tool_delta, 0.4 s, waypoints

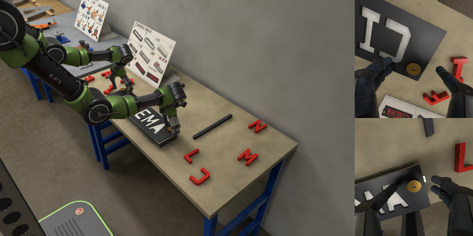R -34 886 988, 4 100 -8, 47 -8 -88, 70, tips 0 -44 145, 12 43 146, -12 43 147. L -310 888 1317, 7 100 -5, -84 9 53, 91, tips 0 56 146, 12 -52 147, -12 -53 147. Base. Camera 961, 0 64 77, 100 0 0

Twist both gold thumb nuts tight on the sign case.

R500501492500500500502t500499500i500501500m500501500 L500499490500500498505t500501500i500496500m500497500 B500500500
